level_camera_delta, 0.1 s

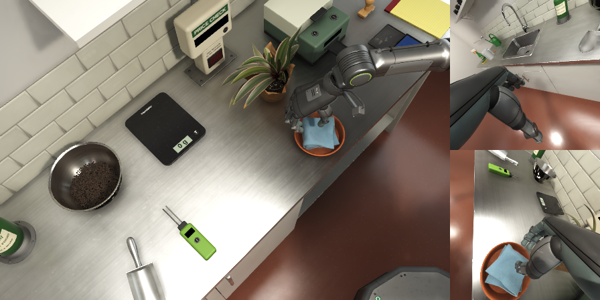R 161 1007 543, 14 99 1, -99 14 -9, 41, tips 18 26 148, 25 85 149, 4 85 149, -15 86 145, -32 88 130. L -79 884 -273, 0 100 0, 100 0 -2, 114, tips 18 13 147, 25 -124 148, 5 -124 149, -15 -125 145, -33 -123 122. Camera 2009, -7 90 42, 100 8 0

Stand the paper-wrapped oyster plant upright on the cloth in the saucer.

R492468497500500500499t500500500i500500501m500500500r500500500l500500500 L500500500500500500500
